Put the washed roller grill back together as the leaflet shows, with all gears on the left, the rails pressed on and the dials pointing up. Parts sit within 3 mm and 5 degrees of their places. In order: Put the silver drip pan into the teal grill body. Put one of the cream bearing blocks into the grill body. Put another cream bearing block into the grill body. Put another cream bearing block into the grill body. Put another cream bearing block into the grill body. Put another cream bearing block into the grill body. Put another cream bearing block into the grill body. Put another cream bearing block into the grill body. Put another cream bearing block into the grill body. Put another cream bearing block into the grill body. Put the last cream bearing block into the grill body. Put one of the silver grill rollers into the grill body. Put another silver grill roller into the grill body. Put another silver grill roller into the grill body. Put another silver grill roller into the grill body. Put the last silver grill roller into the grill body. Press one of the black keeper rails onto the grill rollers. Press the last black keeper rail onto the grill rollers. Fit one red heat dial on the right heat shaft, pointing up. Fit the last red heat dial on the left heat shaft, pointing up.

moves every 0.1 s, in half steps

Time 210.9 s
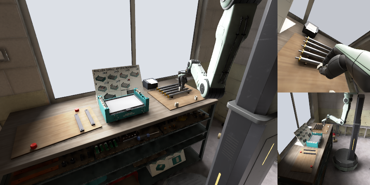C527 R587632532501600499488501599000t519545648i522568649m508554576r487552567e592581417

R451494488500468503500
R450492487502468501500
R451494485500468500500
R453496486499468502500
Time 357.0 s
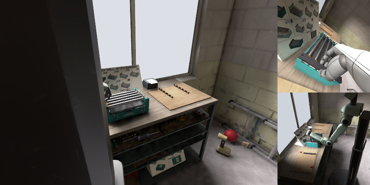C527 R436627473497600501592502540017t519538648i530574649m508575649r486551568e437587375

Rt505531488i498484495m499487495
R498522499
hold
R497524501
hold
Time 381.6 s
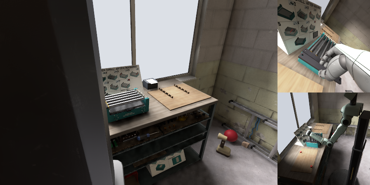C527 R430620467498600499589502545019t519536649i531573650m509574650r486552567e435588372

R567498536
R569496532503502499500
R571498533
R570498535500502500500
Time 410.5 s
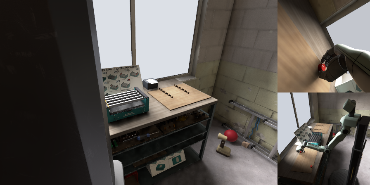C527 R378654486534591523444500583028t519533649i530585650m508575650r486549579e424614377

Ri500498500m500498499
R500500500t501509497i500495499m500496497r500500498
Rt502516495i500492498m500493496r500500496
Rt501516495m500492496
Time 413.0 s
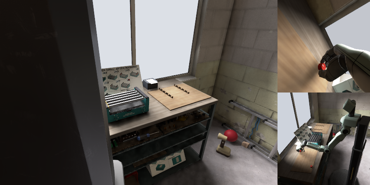C527 R378650486534591523444500583021t519537648i530579649m508575650r486552567e424613377

hold
R500494500
R500480500e500484500
R500466500e500466500
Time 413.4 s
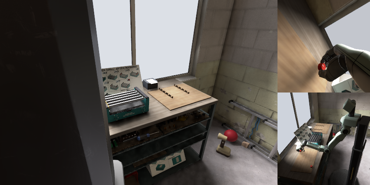C527 R378648486534591523444500583021t519537648i530579649m508575650r486552567e423612377

R500458500e500458500
R500462500e501460498
R500474500e501472498
hold
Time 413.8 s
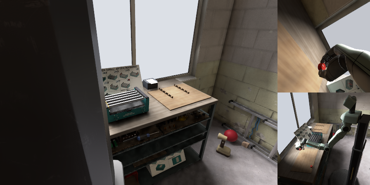C527 R378640486534591523444500583021t519537648i530579649m508575650r486552567e423604377

hold
hold
hold
R507490490
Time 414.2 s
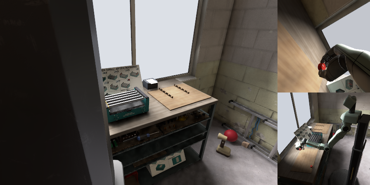C527 R378640486534591523444500583021t519537648i530579649m508575650r486552567e423604377

R515478478502500501500
R526468464501502503500
R536462451501504503500t500515496i500497500m499489496
R547462443500504504500t500516495i500496499m499488495
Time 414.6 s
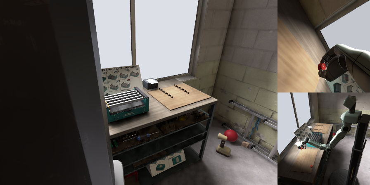C527 R384634478532592524445498584021t520537648i530579649m508575650r486552567e428608371

R555464435501506507500i500496499
R560466433501506507500
R566468434501506507500
R567466432501508507500
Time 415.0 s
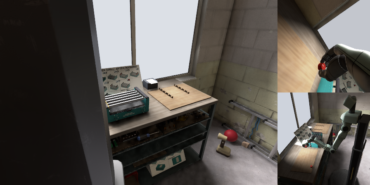C527 R397626464527593525449493585021t520537648i531579649m508575650r486552567e436614359

R567466432501508507500
R566466434500508509500
R568468435500508509500
R571476443502508510500
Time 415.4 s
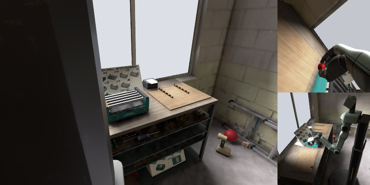C527 R412618449521594525454487588020t520538648i531579649m508575650r486552567e445618347

R578484453503512512500
R586490463503514517500
R591496470504514520500
R588498477505514518500
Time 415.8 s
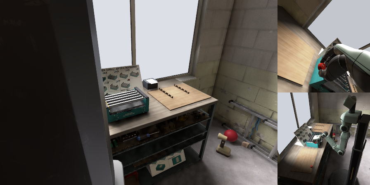C527 R430616441511596527465479591020t520538648i531579649m508575650r486552567e451620332

R582500481504514515500
R580500485504514515500
R580502489505514518500
R577506492504516520500
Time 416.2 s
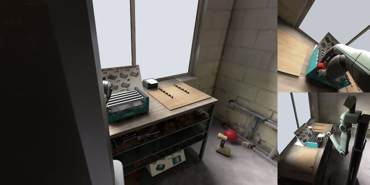C527 R448615437500596530477471593020t520538648i531579649m508575650r486552567e451620324

R568510497506518520500
R558514503507518523500
R551518509507518523500
R549522512507520523500t499510497i499498500m500490496
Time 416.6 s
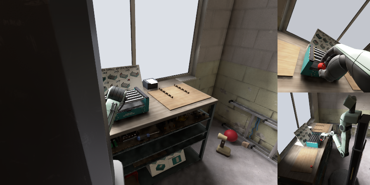C527 R461618438487593535496464593020t520538648i531579649m508575650r486552567e448619320

R550522517509520524500t499509498i500499500
R551522519509520524500t499511497i500498500m500489496
R551522518507520523500t499513496i500497499
R550522515507518523500t500515496i499497499m499489495
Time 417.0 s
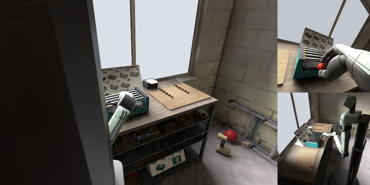C527 R472623443475587543517461590021t519537648i531579649m509575650r486552567e446619321

R550522515509518524500t500516495i499497499m499488495
R552522516509520524500
R551524518506520525500
R548524516506520525500
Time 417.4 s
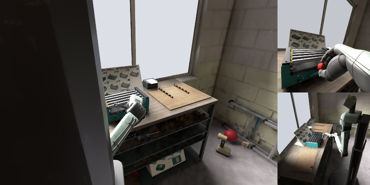C527 R483627447465578551538461584020t520537648i531579649m508574650r486552567e447620323

R548524516509520524500
R546524515509518524500
R544526514507518523500
R540526514507520523500
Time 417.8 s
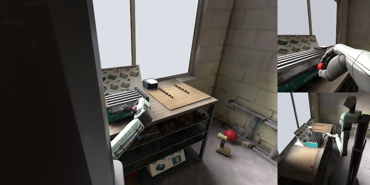C527 R494632451458567561556466576020t520537648i531579649m508574650r486552567e448620326

R535528514507520523500
R531530514507520523500
R529530514508520526500
R527530513508518526500
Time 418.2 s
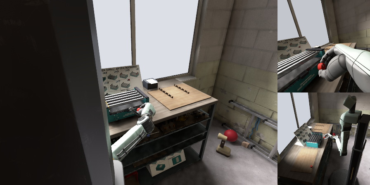C527 R501638455456555571572475564020t520537648i531579649m508574650r486552567e450620328

R525532512507518523500
R524534514507520523500
R525534518506520525500
R520534518507516523500
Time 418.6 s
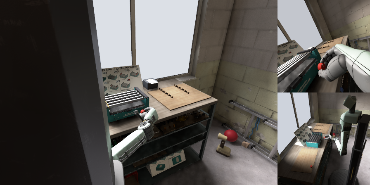C527 R507645459457543580584487552020t520537648i531579649m508574650r486552567e451620329

R514530518504512515500
R507524519501508507500
R503516521501504503500
R500512518
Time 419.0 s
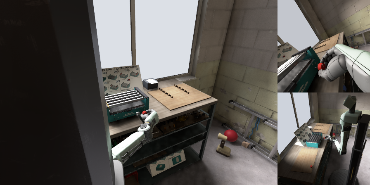C527 R510650463459537583588493547020t520537648i531579649m508574650r486552567e454620333

R499508513
R498506508
R500502504
hold
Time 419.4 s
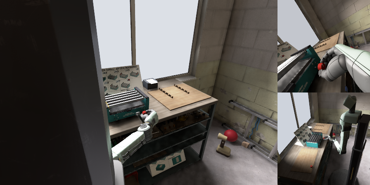C527 R509652465459537583588493547020t520537648i531579649m508574650r486552567e455620334

R500500500
hold
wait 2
R498500504
R498502508498500499500
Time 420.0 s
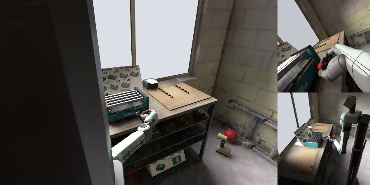C527 R509652466459537583588493547020t520537648i531579649m508574650r486552567e455620334

R498502514496500498500
R495504515496500498500
R495504515
R497502512498500499500
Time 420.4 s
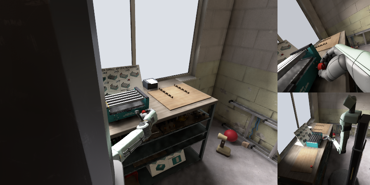C527 R508653469459540582588493547020t520537648i531579649m508574650r486552567e456620336

R498500508
R497500505
hold
hold
hold
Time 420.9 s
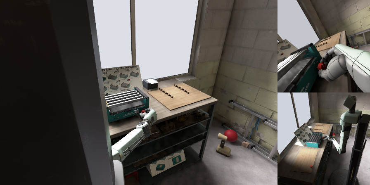C527 R508653470459540582588493547020t520537648i531579649m508574650r486552567e457620337

R496498503497500501500
R494496504496500500500
hold
R498498499
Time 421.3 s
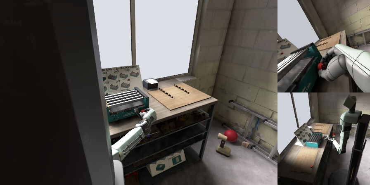C527 R507652471459542581588494547020t520537648i531579649m508574650r486552567e456620337

R500498500
hold
hold
R499500502499502502500
R499498502
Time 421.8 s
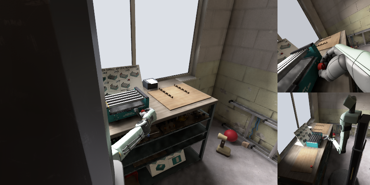C527 R507652471460542581588495546020t520537648i531579649m508574650r486552567e456620337

R498498504
R497498505
R497498505
R497498507
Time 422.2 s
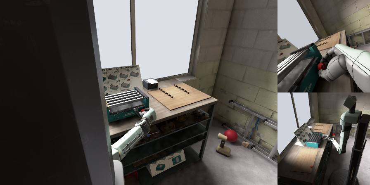C527 R507652471460542581589495546020t520537648i530579649m508574650r486552567e456620337

R496500509
R496500509
hold
R496500509
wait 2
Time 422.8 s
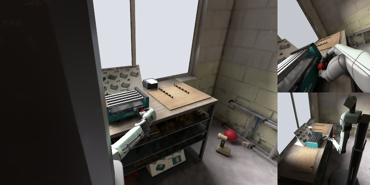C527 R507652472460542582589495546020t519537648i530578649m508574649r486552567e456620337

R497500507
R497500505
R497502505
R497502505
hold
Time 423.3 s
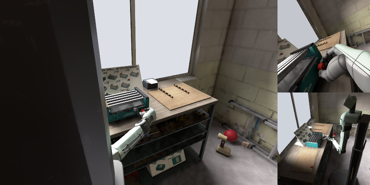C527 R507652472460542582589495546020t519537648i530579649m508574649r486552567e456619337

R497502507
R496502509
R495502511
hold
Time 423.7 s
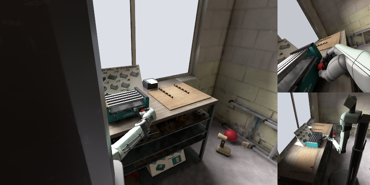C527 R507652472460542582589495546020t519537648i530578649m508574649r486552567e457619337

hold
hold
R497500507
R498500504
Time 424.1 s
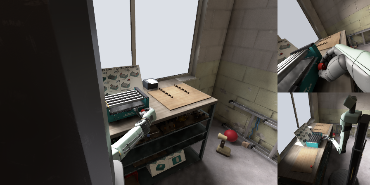C527 R507652472460542582589495546020t519537648i530579649m508574649r486552567e457619337

R499502502
R502500501
R502500501499500502500
R503502499498500504500
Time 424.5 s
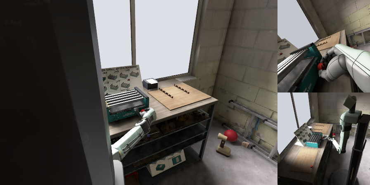C527 R507652472459542581589496546020t519537648i530579649m508574649r486552567e457619337

hold
hold
hold
hold
R499500502
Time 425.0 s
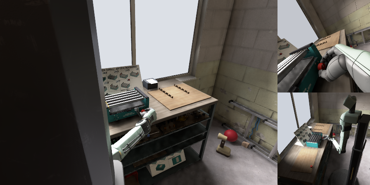C527 R507652471459542581589497546020t519537648i530579649m508574649r486552567e457619337

hold
R496500503
R496500503
R498500504
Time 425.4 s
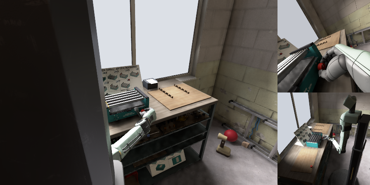C527 R507652472459542581589497546020t519537648i530579649m508574649r486552567e457619337

R499500506t500515496m499488495
R497502505
R498502504
hold
